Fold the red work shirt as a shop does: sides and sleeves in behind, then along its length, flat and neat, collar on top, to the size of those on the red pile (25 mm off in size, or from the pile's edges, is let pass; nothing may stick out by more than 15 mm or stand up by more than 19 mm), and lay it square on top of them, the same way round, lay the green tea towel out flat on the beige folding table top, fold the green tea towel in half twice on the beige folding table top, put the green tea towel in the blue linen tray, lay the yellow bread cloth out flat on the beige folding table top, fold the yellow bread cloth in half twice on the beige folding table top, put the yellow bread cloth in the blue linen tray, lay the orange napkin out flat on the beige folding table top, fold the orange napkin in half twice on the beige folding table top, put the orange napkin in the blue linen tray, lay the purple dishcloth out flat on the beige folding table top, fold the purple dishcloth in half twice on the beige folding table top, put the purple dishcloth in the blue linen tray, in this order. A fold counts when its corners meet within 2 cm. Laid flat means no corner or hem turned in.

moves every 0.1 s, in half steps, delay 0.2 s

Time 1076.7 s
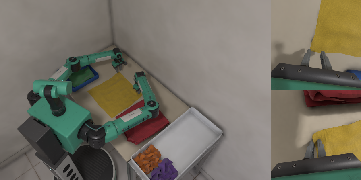C552 R507882543500600500426500433012e523809453 L459873598500600500424500435030e376807554

R523498503
R523496503
R519494504502500500505
R516492502
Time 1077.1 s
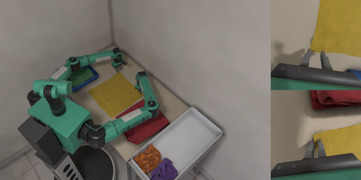C552 R512882544500600500426500433012e523809453 L459873598500600500424500435030e376807554

R514486500
R508482499
R504478499500500500503
R498476498
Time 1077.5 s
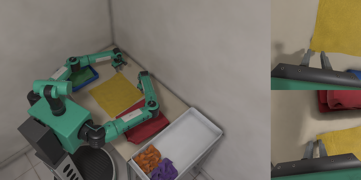C552 R515881544500600500426500433017e523808452 L459873598500600500424500435030e376807554

R495474497500500500504
R491478493
R488480489500502500503
R484482486
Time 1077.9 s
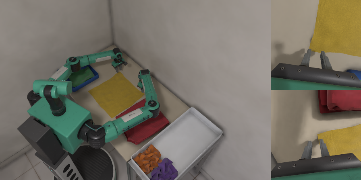C552 R515876544500600500426500433024e524806451 L459873598500600500424500435030e376807554

R484484484
R484486486
R486488488500498500503
R489492491
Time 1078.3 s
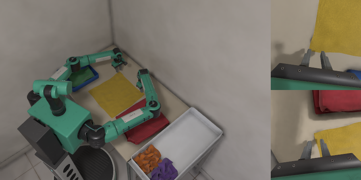C552 R513873542500600500425500433027e525804450 L459873598500600500424500435030e376807554

R491496495
R495496497
hold
hold
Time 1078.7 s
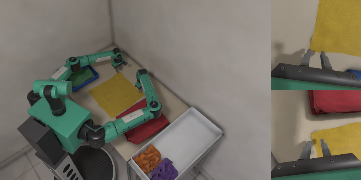C552 R510872540500600500426500433030e526804448 L459873598500600500424500435030e377807554

hold
R498500498500498500500
R498500498500492500500 L498498498
R498498500500484500500 L500498498498500500500
R498498500500476500500
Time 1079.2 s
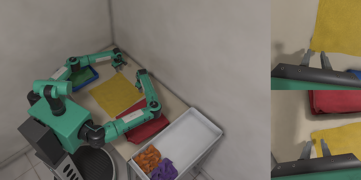C552 R510872540500600500428500431030e526804448 L459873598500600500424500435030e377807554

R500498500500470500500 L500500498
R500500498500466498503 L500500500500502500503
R498500498500464498500 L502500500
R498500498500462500496 L502500498500500500496
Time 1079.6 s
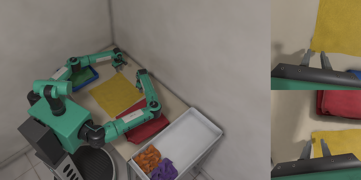C552 R511872540500600500441500419031e526804449 L459873598500600499424499435030e378807554

R500500500500462500500
R500500500500464500496 L500500498500500500495
R498498500500464500500 L500500498
R498498500500464500500 L502500498
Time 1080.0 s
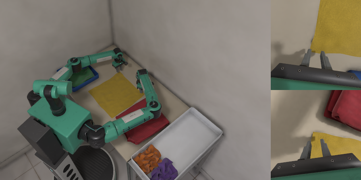C552 R511872540500600500465500407027e526804449 L460873599500600499424499436028e379808553

R498500500500464500500
R498500500500464500500 L500500500498500500500
R500500500500462500500 L500500500498500502503
R500498500500462500503 L502500498
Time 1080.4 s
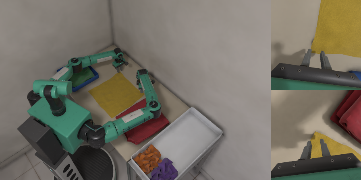C552 R511873541500600500490500400027e526804449 L461874599499600499423499436028e380808552

R500500498500464500500 L500500498500500500495
R498500498502464500496 L498500498
R498500500502464500500 L498502498
R498498500500464500500
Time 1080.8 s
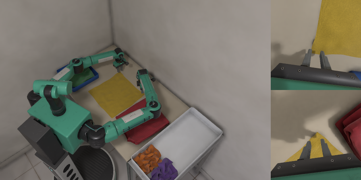C552 R511873541500600500520500402026e526805449 L462874599499600498423498436026e383808551

R498500500500464500500 L499500496
R498500500500464500500 L499500496
R500500500500464500500
R500500500500464500500e495496509 L500500498
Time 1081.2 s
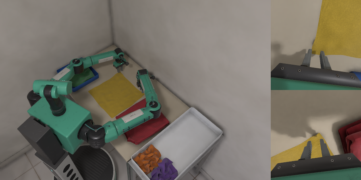C552 R511874541500600500543500410026e526805449 L462875599499600498423498436026e383809551

R500500498500464500500 L500500498
R500500498502462498500 L499500496
R498500498500462500500
R498500498500464500500 L497500496
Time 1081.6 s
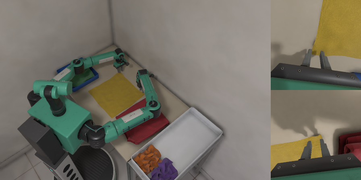C552 R511874541500600500565500424026e525804450 L462875599499600498423498436026e384809550

R498500500500464500500 L500502498
R500502500500464500500
R500502500500464500500 L499500496
R500500498500464500500 L497500496
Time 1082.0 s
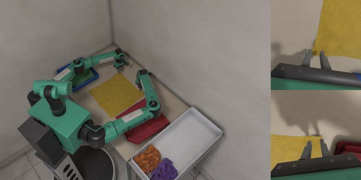C552 R511875541500600500583500444026e525804450 L463876599499600498423498436026e385810550

R498500498500464500500
R498500500500464500500 L498500498
R498500500502464500500 L498502498
R500502500502464500500
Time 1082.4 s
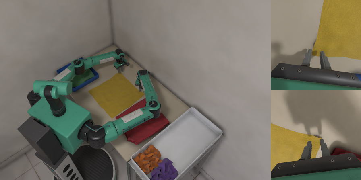C552 R512875541499600500595500468026e525805450 L463876599499600498423498436026e385810549

R500502498500464500500 L497500496
R500502500500464500500 L497500496
R500502500500462500500 L498502498
R500504500500462500500
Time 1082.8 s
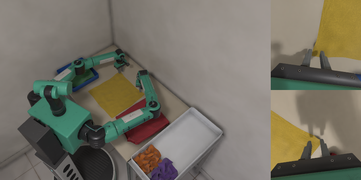C552 R512876542499600500600501494026e525806450 L463877599499600498423498436026e386810549

R498502500500464500500 L498500498
R498502498500464500500
R500502498500464500500 L497500496
R500504498500464500500 L498500498
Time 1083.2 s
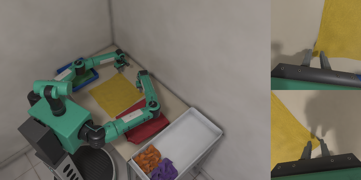C552 R512877542499600500598501521026e525806450 L464878599499600498423498436026e387810549

R500504500500464502500 L498502498
R498506500500464502500 L498502498
R498508500500464500500 L496504499
R498510498500466500500 L495506497
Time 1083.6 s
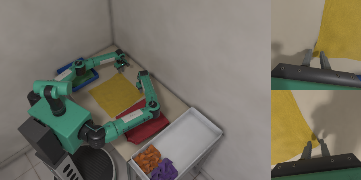C552 R512879542498600500587502549026e525807451 L464878599499600498423498436026e388811548

R500512498500476500500 L495508497
R500514498500488500500 L497510496
R498512500 L497508496
R498508500 L497506496
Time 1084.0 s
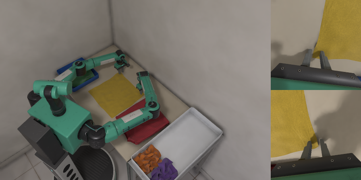C552 R512882542498600499577502564026e524809451 L464881599499600498423498436026e388812547

R498504498500500500500 L496502499
hold
hold
hold
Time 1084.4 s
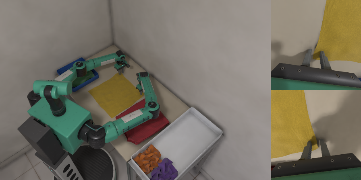C552 R512883542498600499577502564026e524809451 L464882600499600498423498436026e389813547

hold
hold
L495498495
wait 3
L497498496
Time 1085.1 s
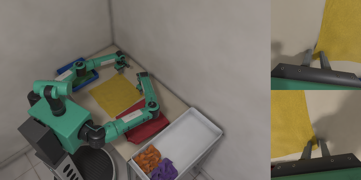C552 R512883542498600499577502564026e524809451 L464882599499600498423498436026e388813547

R498502498 L497500496
L495502497
L495504497
L495504497
R498504498 L497504496
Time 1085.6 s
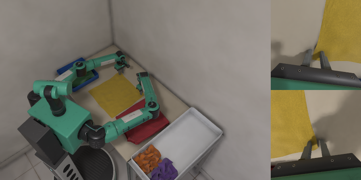C552 R512883542498600499577502564026e524809451 L464882599499600498423498436026e389813547

L497504496
hold
hold
hold
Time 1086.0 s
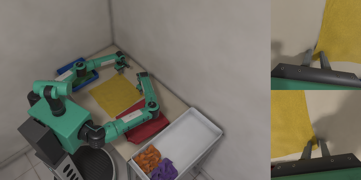C552 R512883542498600499577502564026e524810451 L464883599499600498424498436026e389813547

L497506496
hold
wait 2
R498504498498498500500 L495504497500500502500
hold
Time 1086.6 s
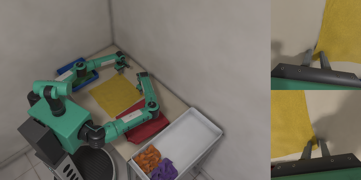C552 R512883542498600499577502564026e524810452 L464883599498600498423498436026e389813546

R498504498498500502500
R498504498498500500497 L495504497500500500497
R495504497 L495504495
R495504497500500500493 L495504495500500500495
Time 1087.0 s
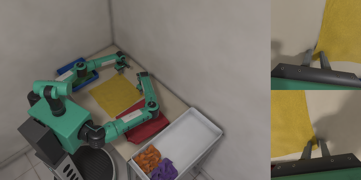C552 R512883542497600498576504565026e523810452 L464883599497600498424497436026e390813546

R495504495 L493504495
R495504495498500502497 L493504495498500500497
R493504495 L493504495
R494504497498500502497 L493504493498500502496
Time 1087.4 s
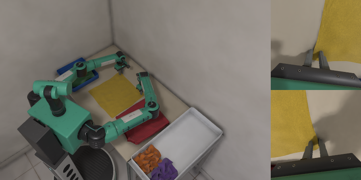C552 R512883541497600497576504565016e524810452 L463883599497600498424496436017e389813546

R493504495
R493504495498500502497 L493504493498500502496
R493504495 L493504493
R493504495498500502497 L491504493498500502497
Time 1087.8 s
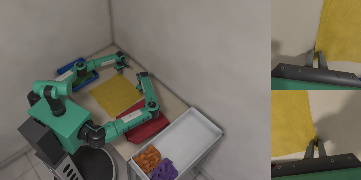C552 R511883541495600497576506565010e524810452 L463883598496600497424495436011e390813546

R493504495496500503500 L491504495498500502500
R493504495496500503497 L491504495497500505497
R494504497497500505500 L493504495497500505500
R495504497497500505500
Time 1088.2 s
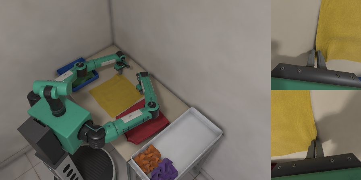C552 R511883541494600495576508565002e523810452 L462882598494600496424493436006e390813546

L493506495498502502500
hold
L495504495500500500490
hold
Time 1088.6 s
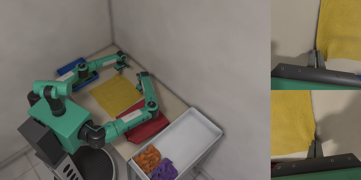C552 R510883540492599494576510565002e523810452 L462882598492599494424490436005e394813543

hold
L495506497
R498506498
L495504497
hold
L495506497
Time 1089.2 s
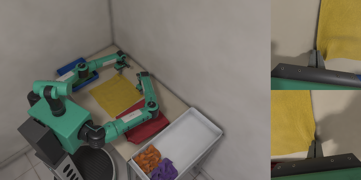C552 R510883540492599494576510565002e523810453 L462882597492599494424490436003e394813543

hold
hold
R497500496502500498500 L495502497502500498500
R495494495503500495500 L493496495505500495500
R491482491507502491500 L489486491509498489500
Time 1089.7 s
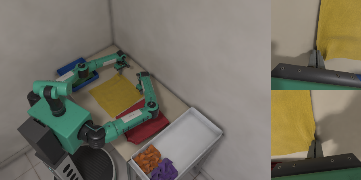C552 R510883540492599494576510565002e523810453 L462882597492599494424490436002e394813543

R485470490510502486500 L482474486510498485500
R480460485509502489500 L477464481507500489500
R475454479503500495500 L475456477503500495500
R474454475 L474454475
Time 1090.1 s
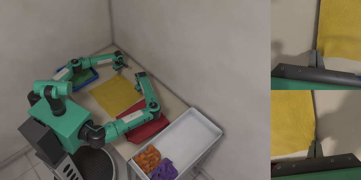C552 R508879539499600499577501564002e525808449 L460878596499600500424499435002e379811552

R475454477 L473454477
R473456477 L470454476
R472456475 L468454474
R470454474 L468456472
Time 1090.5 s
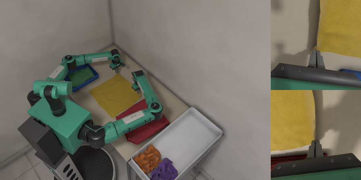C552 R503869534500600500577500564002e529802445 L454868590500600501424501435002e366805559

R470456472 L468458472
R470458472 L470458472
R468460472 L470458470
R468462470 L467462468
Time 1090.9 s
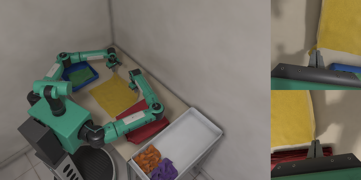C552 R497861529500600500577500564002e530799442 L448860586500600501424501435002e359802561

R466462470 L464464471
R465466468 L461468469
R463468467e501480496 L461472467
R463472467 L463474465
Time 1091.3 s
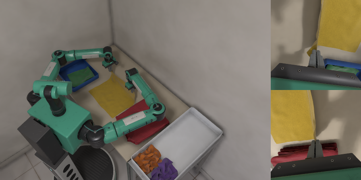C552 R491853523500600500577500564002e531795439 L442852580500600501424501435002e350798563

R463474467 L463474465
R465482468 L465480468
R470482474 L472482474
R479488481 L479490481
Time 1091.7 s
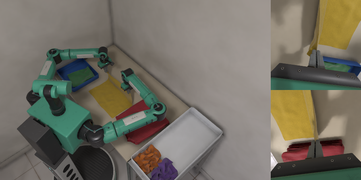C552 R482847516500600500577500564002e532791437 L433847572500600501424501435002e340794564

R486492488 L486494488
R493496493 L493496493
R497498496
hold
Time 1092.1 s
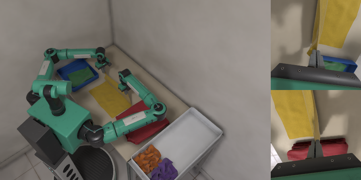C552 R479846513500600500577500564002e532791437 L430845569500600501424500435002e337794564

hold
hold
hold
L500500500
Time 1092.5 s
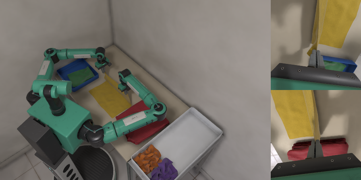C552 R479846513500600500577500564002e532790437 L430845569500600500424500435002e337794564

hold
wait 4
R495500495 L495500497
R491502491 L491502491
R481506482 L481506482
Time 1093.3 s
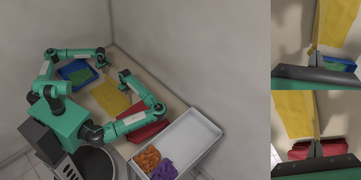C552 R479846513500600500577500564002e532791437 L430846569500600500424500435002e337794564

R472510475 L472508475
R466512470 L466512470
R461514467 L461514467
R461516465 L461518465
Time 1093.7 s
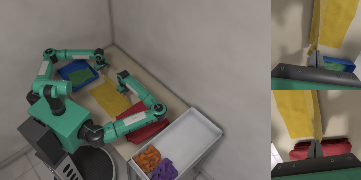C552 R475848509500600500577500564002e532792436 L426847566500600501424501435002e332795564

R463518465 L461520465
R463522467e499506504 L463522465
R465524468 L465524466
R468528470 L465530468
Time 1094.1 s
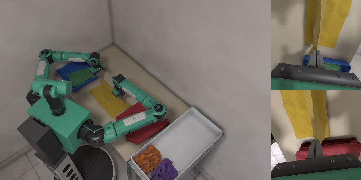C552 R468851503500600500577500564002e532793436 L419851560500600501424501435002e326797563

R470532472 L468532472
R470536472 L470536472e477510497
R470538474e497522510 L472538474
R472540475 L474538473e479520495
